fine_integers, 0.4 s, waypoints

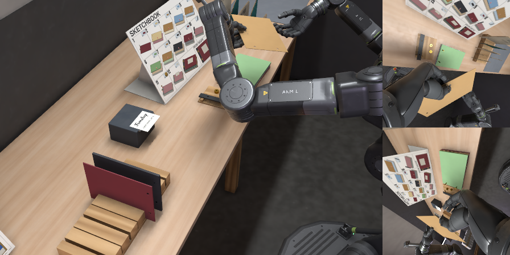R 568 -94 255, 24 95 20, 22 15 -96, 24, tips 15 28 124, 21 66 125, 4 66 125, -13 66 121, -28 69 109. L 565 104 291, -3 -98 -20, -33 -17 93, 0, tips 14 -41 123, 20 -53 125, 4 -51 125, -12 -48 121, -28 -50 109. Base. Camera -339 1087 1016, 58 -48 -66, -64 -77 0
56781,-9385,25518,-13784,519,-3600,2353,1462,2771,12435,2084,6618,12540,419,6629,12519,-1277,6648,12140,-2774,6897,10895,56490,10374,29073,17433,-3179,2101,0,1401,-4130,12345,2021,-5287,12518,401,-5077,12510,-1208,-4816,12100,-2752,-4964,10917,0,0,0

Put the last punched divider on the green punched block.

56982,-7593,26518,-14010,156,-4122,2365,1472,2747,12439,2077,6584,12529,421,6636,12516,-1275,6655,12137,-2774,6797,10895,56578,10388,29159,17468,-3206,2136,0,1579,-6903,10960,1945,-3403,11616,493,-4334,12031,-1144,-4464,11928,-2757,-4957,10916,-24,33,3
